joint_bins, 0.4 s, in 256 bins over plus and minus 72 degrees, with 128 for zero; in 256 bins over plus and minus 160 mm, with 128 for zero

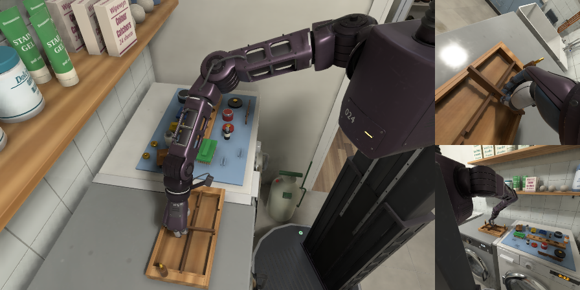R joints 74 24 -115 71 97 -30 -23, 520 -46 901, -6 -17 -98, 39 90 -18, 1, tips 12 32 104, 19 45 105, 5 45 105, -9 36 47, -18 35 43. Torso joints 823. Base. Camera 520 323 1603, -18 -67 -72, -96 27 -1

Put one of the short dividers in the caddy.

129 126 123 128 126 132 133 0 128 128 128 128 128 128 128 128 128 128 128 128 128 128 128 128 128 128 128
